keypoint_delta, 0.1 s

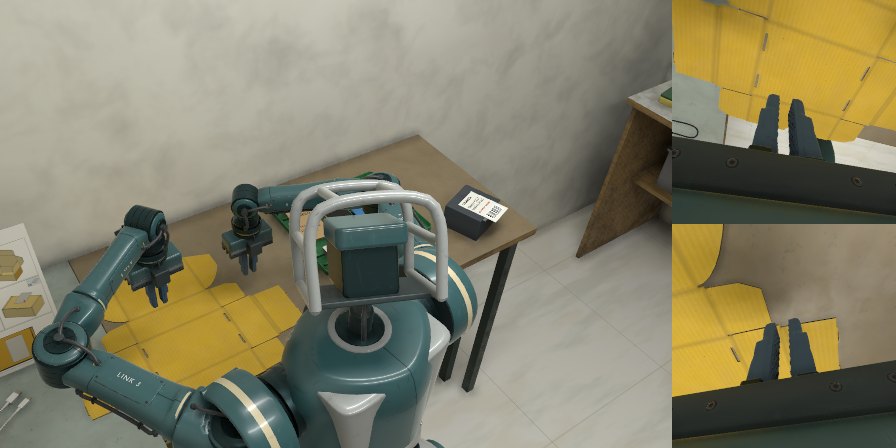R -151 1202 1191, 0 100 -1, 83 0 55, 11. L -315 1091 982, 0 100 0, 79 0 61, 11. Base. Camera 1274, 3 66 75, 100 -5 0

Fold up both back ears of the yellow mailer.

R494526502508499507489499495 L456531499490499494508499508 B500500500
